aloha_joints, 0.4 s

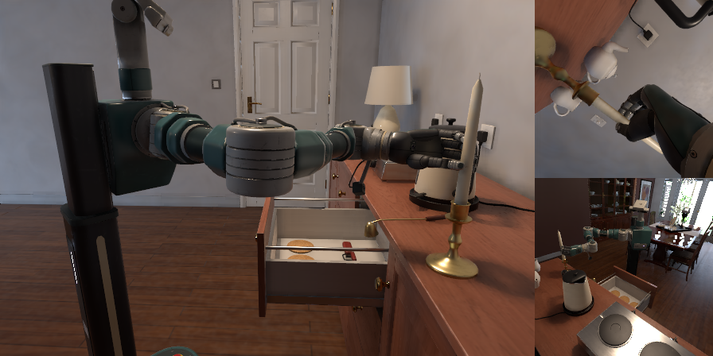R joints 81 99 -85 116 2 -88 0, 378 -651 442, -31 -95 1, 95 -31 -8, 14, tips 13 31 124, 20 60 126, 5 60 125, -12 57 121, -28 57 109. Torso joints 597. Camera -266 -869 590, 62 73 -27, 76 -65 -1
[1.417, 1.725, -1.484, 2.018, 0.030, -1.534, 0.001, 0.14, 0.013, 0.031, 0.124, 0.020, 0.060, 0.126, 0.005, 0.060, 0.125, -0.012, 0.057, 0.121, -0.028, 0.057, 0.109, 0.597]

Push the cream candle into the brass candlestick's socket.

[1.420, 1.726, -1.478, 2.019, 0.040, -1.534, -0.011, 0.00, 0.014, 0.030, 0.124, 0.021, 0.061, 0.126, 0.005, 0.061, 0.125, -0.012, 0.058, 0.121, -0.028, 0.058, 0.109, 0.597]
